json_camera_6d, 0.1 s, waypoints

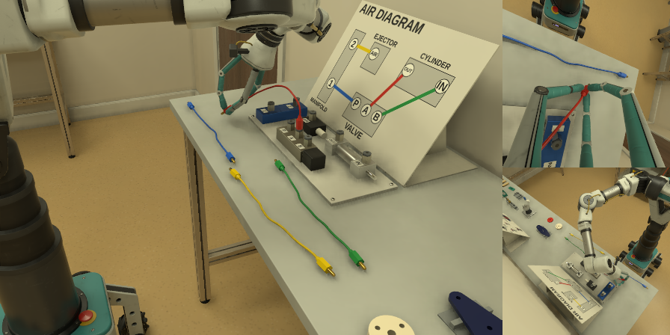R -56 -148 1106, -44 66 61, -11 -71 70, 9, tips 0 -12 198, 9 5 199, -10 6 199. Base. Camera 494, 0 -85 -52
{"arm": {"position": [-0.056, -0.148, 1.106], "rotation": [-0.890, -0.244, -0.386, -0.107, -0.710, 0.696], "gripper": 0.009, "thumb": [0.000, -0.012, 0.198], "index": [0.009, 0.005, 0.199], "middle": [-0.010, 0.006, 0.199]}, "base": [0.000, 0.000, 0.000]}

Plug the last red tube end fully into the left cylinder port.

{"arm": {"position": [-0.056, -0.148, 1.106], "rotation": [-0.886, -0.244, -0.393, -0.113, -0.709, 0.696], "gripper": 0.000, "thumb": [0.000, -0.005, 0.195], "index": [0.000, 0.000, 0.195], "middle": [0.001, -0.001, 0.194]}, "base": [0.000, 0.000, 0.000]}
